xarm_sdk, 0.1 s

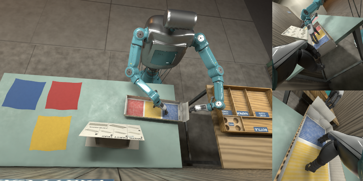R 551 -3 815, 7 -1 -100, 43 90 2, 96, tips 16 -9 122, 21 105 124, 4 107 125. L 568 274 889, 1 -10 -99, -6 99 -10, 31, tips 15 -23 124, 21 -70 126, 4 -70 126. Base. Camera 960 -376 2076, -42 11 -90, 0 99 13
right.set_servo_cartesian([550.7, -3.5, 814.8, 179.1, 3.8, 154.2])
right.set_gripper_position(850)
right.move_thumb(16.1, -9.2, 121.9)
right.move_index(21.1, 105.5, 124.3)
right.move_middle(4.0, 106.6, 124.7)
left.set_servo_cartesian([567.6, 274.2, 889.3, -174.2, 0.0, -176.7])
left.set_gripper_position(279)
left.move_thumb(15.1, -23.4, 124.4)
left.move_index(20.7, -69.6, 125.6)
left.move_middle(4.5, -70.1, 125.5)
base.move(0.0, 0.0, 0.0)

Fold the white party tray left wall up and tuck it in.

right.set_servo_cartesian([546.9, -7.1, 798.2, 181.1, 3.1, 154.4])
right.set_gripper_position(755)
right.move_thumb(16.2, -7.5, 122.8)
right.move_index(21.0, 105.1, 124.0)
right.move_middle(5.1, 101.5, 126.6)
left.set_servo_cartesian([567.5, 263.2, 893.6, -174.2, 0.0, -177.2])
left.set_gripper_position(283)
left.move_thumb(15.2, -22.5, 124.5)
left.move_index(20.7, -69.9, 125.7)
left.move_middle(4.4, -70.8, 125.1)
base.move(0.0, -0.1, 0.0)
